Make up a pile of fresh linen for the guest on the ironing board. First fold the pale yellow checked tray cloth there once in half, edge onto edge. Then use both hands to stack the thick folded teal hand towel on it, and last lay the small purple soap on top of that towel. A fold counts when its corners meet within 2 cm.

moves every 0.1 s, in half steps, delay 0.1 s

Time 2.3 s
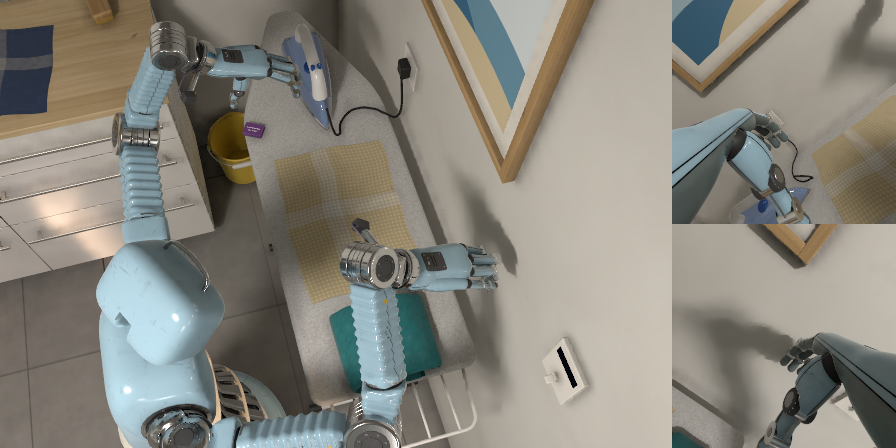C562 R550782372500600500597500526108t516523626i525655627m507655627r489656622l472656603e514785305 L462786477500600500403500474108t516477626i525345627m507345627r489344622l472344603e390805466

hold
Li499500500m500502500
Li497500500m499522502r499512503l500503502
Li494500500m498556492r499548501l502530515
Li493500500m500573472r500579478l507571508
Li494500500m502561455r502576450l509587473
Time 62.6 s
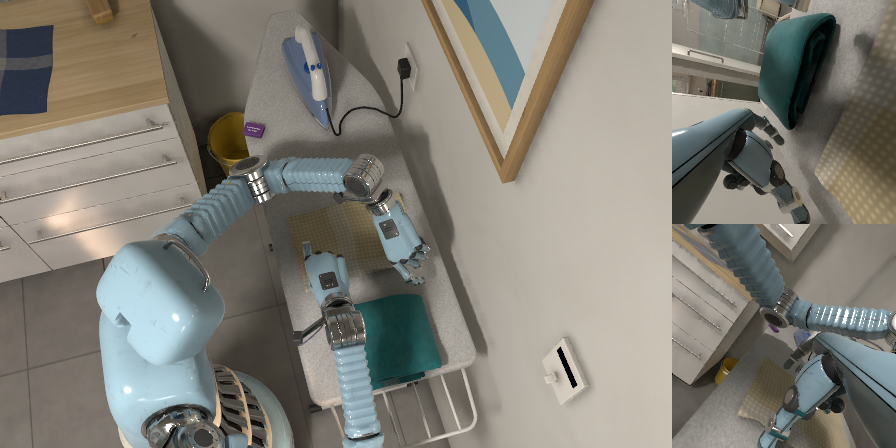C562 R488841399495599517476483595070t516525627i516654627m507569581r491563571l479561563e509832288 L542843413549579537476472593069t517474627i516345627m507431581r490437571l479439563e453829452

R522462475503518510500 L491466495481480506500t500503499
R522476475502522512500t500501500 L491478495479476507500i500501500
R524484471504524513500 L491484493477476509500t501500500
R524484469504524513500 L489488492477476509500t500499500
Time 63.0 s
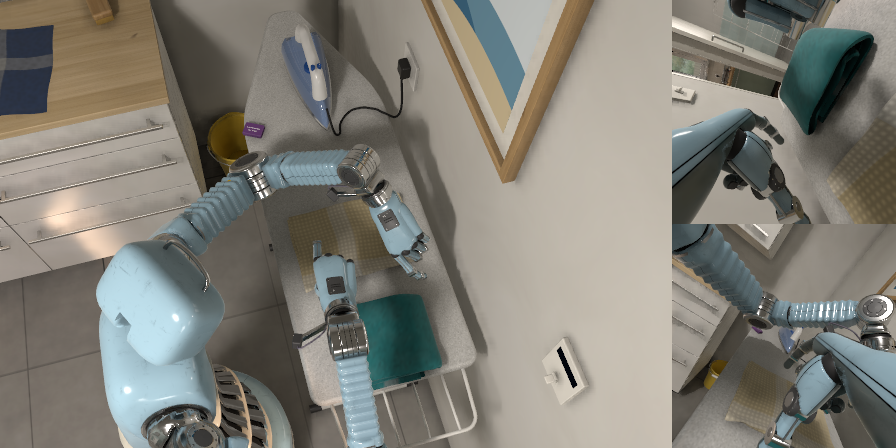C562 R492832394491598520490480597074t516522626i516655627m507569581r491563571l479561563e509829282 L540835412540585533464482591074t516479626i516344627m507431581r490437571l479439563e453827453

R527486467504524513500 L487490492477474507500
R527488467502524512500 L485490492477474507500
R525492465502524512500 L483492490475476509500
R527492463502524512500 L485494490475476509500
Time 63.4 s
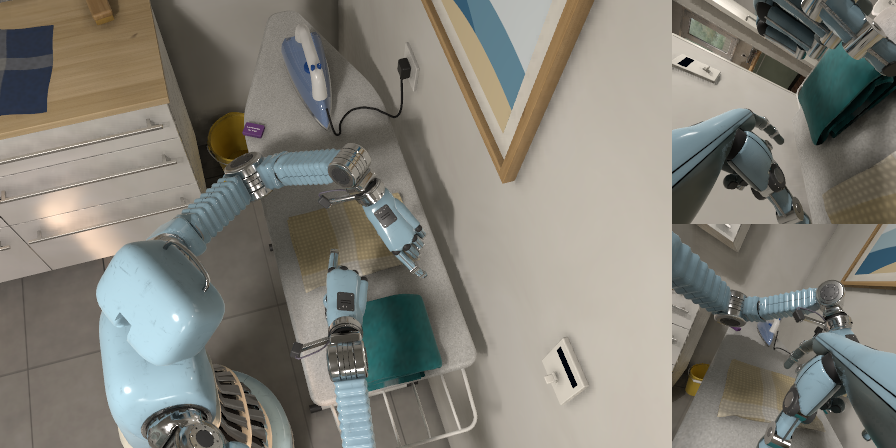C562 R497829387485596525510476597072t516523626i516655627m507569581r491563571l479561563e506830272 L537833410529593524447495585073t516477626i516344627m507431581r490437571l479439563e450830454

R529492462502524512500 L487496490477474507500
R532494460504524513500 L487498492477474507500
R530498458504524513500 L487500494477476509500
R530500458502524512500 L489500492477476509500
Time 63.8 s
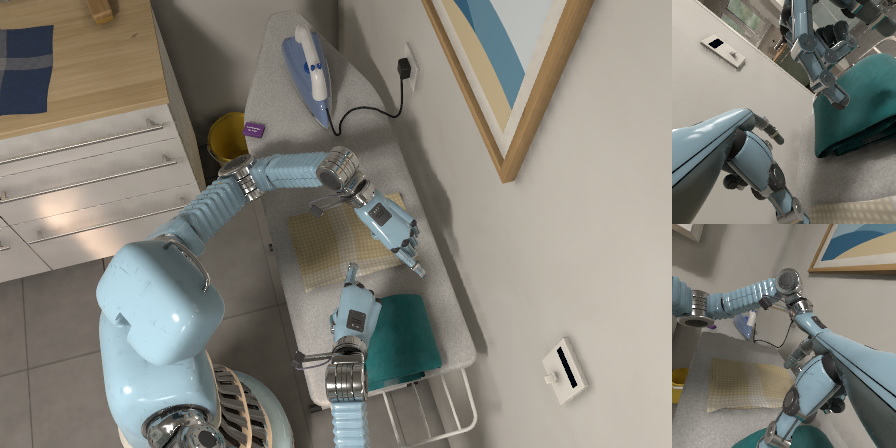C562 R504827378481593531531475592072t516523626i516655627m507569581r491563571l479561563e501830263 L533833407520597510431506572073t516477626i516344627m507431581r490437571l479439563e446833454

R532500458502524512500 L489500492477474507500
R532500456502524512500 L487500492477474507500
R530502456502524512500 L485502492477476509500
R530502456502524512500 L485502492477476509500
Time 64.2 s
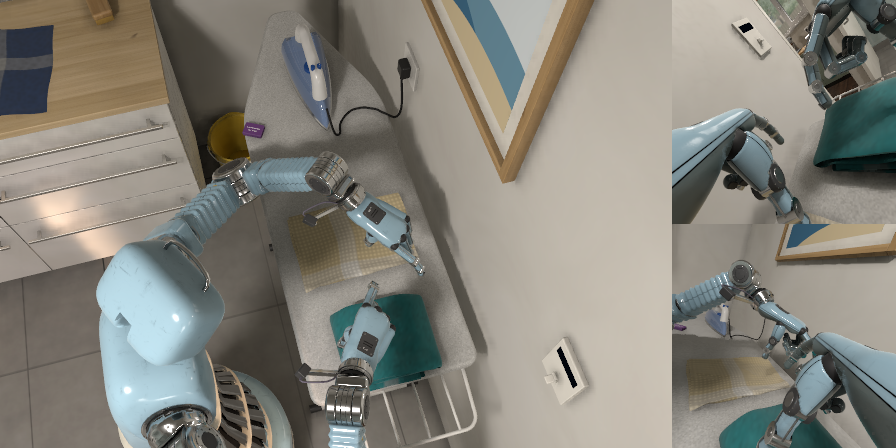C562 R510827369479590537549477584072t516523626i516655627m507569581r491563571l479561563e495830253 L530833405513599496418513556073t516477626i516344627m507431581r490437571l479439563e441837454

R530502458503524510500 L485504492477476507500
R530500458503524510500 L485504492477476507500
R530500456504524513500 L487504492477474509500
R532502456504524513500 L487504492477474509500
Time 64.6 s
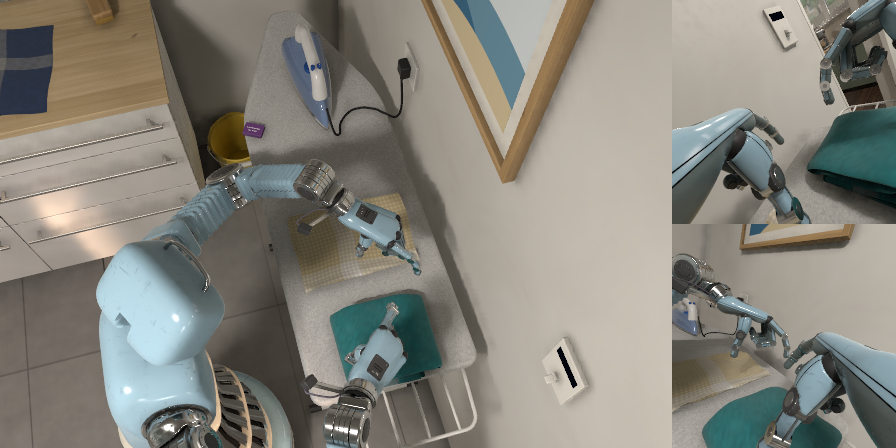C562 R517827360478587544566480573072t516523626i516655627m507569581r491563571l479561563e488829245 L527833403509597480408516537073t516477626i516344627m507431581r490437571l479439563e437842454

R530504458502524512500 L487504494477476507500
R528506459502524512500 L486506496477476509500
R527510463502524512500 L487508494477474509500
R525516463502524512500 L487510492477474507500
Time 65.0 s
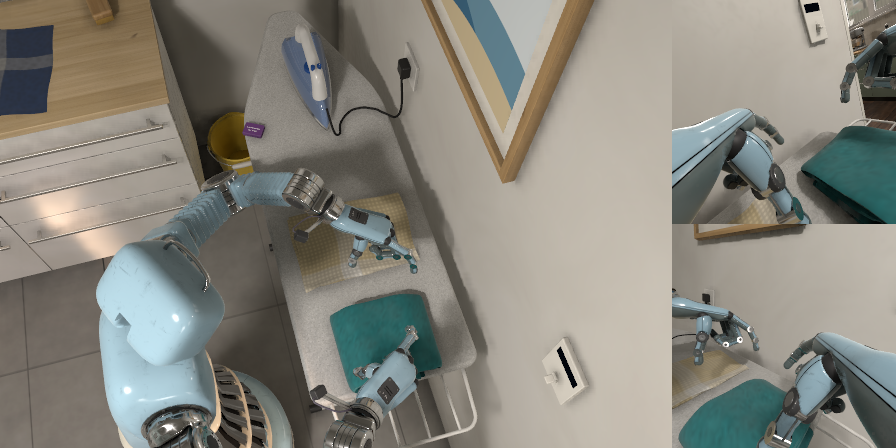C562 R524828350478583551580485558072t516523626i516655627m507569581r491563571l479561563e482829239 L524834401508593464402515515073t516477626i516344627m507431581r490437571l479439563e434847452

R525522463502524512500 L483514490477476507500
R523526465502524512500 L481516489477476509500
R520530468503524510500 L485518492479476509500
R520532472503522510500 L489520494481478507500
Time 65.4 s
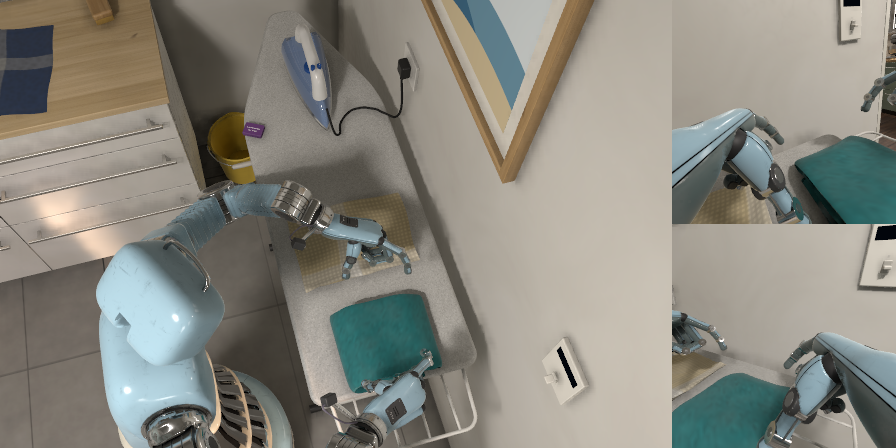C562 R529833342480580557590493543072t516523626i516655627m507569581r491563571l479561563e476830236 L521837398511585449401509494073t516477626i516344627m507431581r490437571l479439563e430853449

R515530476503518510500 L491518495483482506500
R513524482503516508500 L493514495485486506500
R508518487501512504500 L492510497489488505500
R505512491499508504500 L494508499494492503500
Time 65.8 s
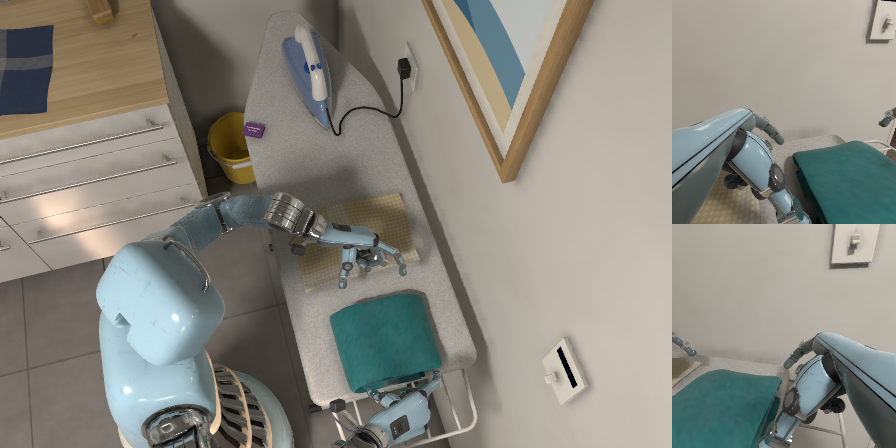C562 R533839337483577562596499529072t516523626i516655627m507569581r491563571l479561563e472834235 L519840396515578440402502478073t516477626i516344627m507431581r490437571l479439563e428858445

L498502500496496501500
L500500500
R500500500
hold
